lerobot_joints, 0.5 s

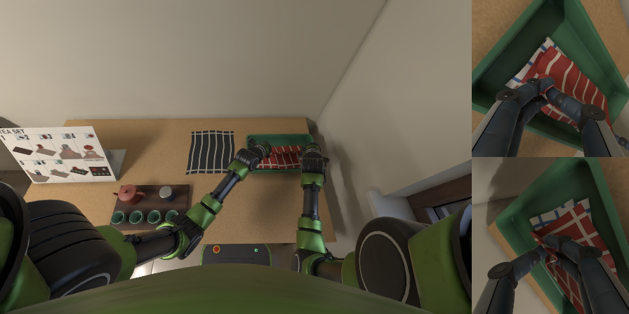R joints 11 -7 101 -17 -28 -155, 570 -329 854, 46 -9 -88, -81 37 -46, 0, tips 0 -8 144, 12 1 146, -12 0 145. L joints -36 8 85 13 -29 155, 565 -129 854, 40 -20 -89, 56 -72 41, 0, tips 0 0 143, 12 -3 146, -12 -2 147. Torso joints 667. Base. Camera 98 0 1655, 48 1 -88, 2 -100 0
{"right_j1.pos": 10.7, "right_j2.pos": -7.2, "right_j3.pos": 101.5, "right_j4.pos": -17.0, "right_j5.pos": -27.9, "right_j6.pos": -155.3, "right_grip.pos": 0, "right_thumb_x.pos": 0.0, "right_thumb_y.pos": -7.7, "right_thumb_z.pos": 143.9, "right_index_x.pos": 11.5, "right_index_y.pos": 0.8, "right_index_z.pos": 146.0, "right_middle_x.pos": -11.5, "right_middle_y.pos": 0.4, "right_middle_z.pos": 144.9, "left_j1.pos": -35.7, "left_j2.pos": 8.4, "left_j3.pos": 84.9, "left_j4.pos": 12.8, "left_j5.pos": -28.9, "left_j6.pos": 154.5, "left_grip.pos": 0, "left_thumb_x.pos": 0.0, "left_thumb_y.pos": -0.2, "left_thumb_z.pos": 142.8, "left_index_x.pos": 11.5, "left_index_y.pos": -3.3, "left_index_z.pos": 146.3, "left_middle_x.pos": -11.5, "left_middle_y.pos": -1.8, "left_middle_z.pos": 147.3, "t1.pos": 666.9, "forward.pos": 0.0, "left.pos": 0.0, "turn_left.pos": 0.0}

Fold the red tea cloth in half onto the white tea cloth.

{"right_j1.pos": 8.5, "right_j2.pos": 0.2, "right_j3.pos": 102.5, "right_j4.pos": -16.0, "right_j5.pos": -43.0, "right_j6.pos": -158.5, "right_grip.pos": 0, "right_thumb_x.pos": 0.0, "right_thumb_y.pos": 19.6, "right_thumb_z.pos": 126.4, "right_index_x.pos": 11.5, "right_index_y.pos": -21.4, "right_index_z.pos": 132.0, "right_middle_x.pos": -11.5, "right_middle_y.pos": -19.5, "right_middle_z.pos": 132.4, "left_j1.pos": -33.1, "left_j2.pos": 13.6, "left_j3.pos": 85.5, "left_j4.pos": 13.1, "left_j5.pos": -38.5, "left_j6.pos": 155.5, "left_grip.pos": 0, "left_thumb_x.pos": 0.0, "left_thumb_y.pos": -25.0, "left_thumb_z.pos": 126.1, "left_index_x.pos": 11.5, "left_index_y.pos": 19.7, "left_index_z.pos": 132.3, "left_middle_x.pos": -11.5, "left_middle_y.pos": 23.1, "left_middle_z.pos": 131.5, "t1.pos": 666.9, "forward.pos": -0.1, "left.pos": 0.2, "turn_left.pos": 0.0}
